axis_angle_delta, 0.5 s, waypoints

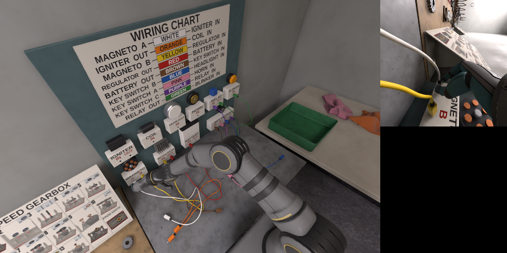R 626 254 74, 74 13 -67, -5 99 14, 2, tips 14 28 104, 14 48 105, 5 38 52. Base. Camera 124 252 800, 60 -40 -69, -62 -78 -8

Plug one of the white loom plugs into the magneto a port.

position: 1.4 -0.2 0.0; rotation: -0.09 -0.59 -0.81 0.1; gripper: 0.0; thumb: 0.2 1.8 -0.7; index: 0.3 -1.7 -0.8
base: 0.0 0.0 0.0
